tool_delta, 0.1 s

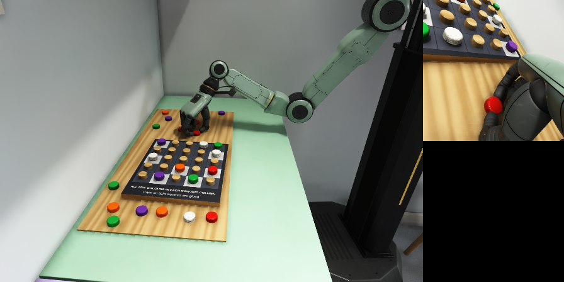R -56 523 999, -1 100 -1, -79 -1 -62, 14, tips 22 33 129, 23 79 131, 8 53 89, -13 48 79. Base. Camera 527, 0 48 88, 100 -1 0

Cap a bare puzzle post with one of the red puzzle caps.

R500499496501500500499t500500499i500498499m500500496r500500496 B500500500
